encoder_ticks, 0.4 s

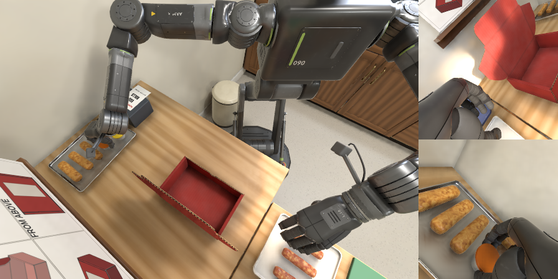R joints 61 96 -87 90 50 -78 117, 245 -728 888, -3 -10 -99, -32 -94 10, 38, tips 16 19 124, 23 71 125, 6 72 125, -10 41 59, -21 40 53. L joints 82 12 -75 77 80 -53 -1, 534 -121 1035, 7 -16 -98, -42 89 -17, 32, tips 15 -23 124, 21 -70 125, 4 -71 125, -12 -71 122, -28 -73 110. Torso joints 322. Base. Camera 581 -317 1539, -48 -1 -88, -1 100 -1
2743,3141,1056,3071,2621,1163,3382,38,16,19,124,23,71,125,6,72,125,-10,41,59,-21,40,53,2986,2181,1190,2929,2953,1442,2035,32,15,-23,124,21,-70,125,4,-71,125,-12,-71,122,-28,-73,110,322,0,0,2048

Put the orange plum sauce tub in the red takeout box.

2753,3156,1076,3086,2625,1141,3362,24,16,32,122,23,64,124,6,65,124,-10,41,57,-21,41,52,2986,2182,1190,2930,2953,1442,2035,33,15,-23,124,21,-70,125,4,-70,125,-12,-71,122,-28,-73,110,322,0,0,2048
